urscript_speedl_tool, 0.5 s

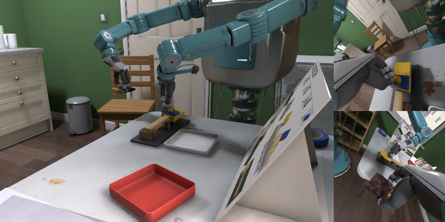R -197 247 1112, 0 100 0, 61 0 -80, 51, tips 16 12 124, 21 78 125, 4 78 124. L -2 277 945, 0 100 1, 20 1 -98, 0, tips 9 -45 121, 21 -58 125, 4 -58 125. Base. Camera 1098, -1 30 95, 100 2 0

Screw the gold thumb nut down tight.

speedl(in_tool([0.000, 0.000, 0.000, 0.00, 0.00, 0.00]), a=5) # right
rq_move(160) # right
set_thumb([-0.002, 0.000, 0.000]) # right
set_index([0.000, 0.000, 0.000]) # right
set_middle([0.000, 0.000, 0.000]) # right
speedl(in_tool([-0.010, -0.011, -0.022, -0.01, -0.01, -0.06]), a=5) # left
rq_move(203) # left
set_thumb([0.010, 0.020, 0.004]) # left
set_index([0.000, -0.003, 0.001]) # left
set_middle([0.000, -0.003, 0.000]) # left
set_base([0.000, 0.000, 0.000])
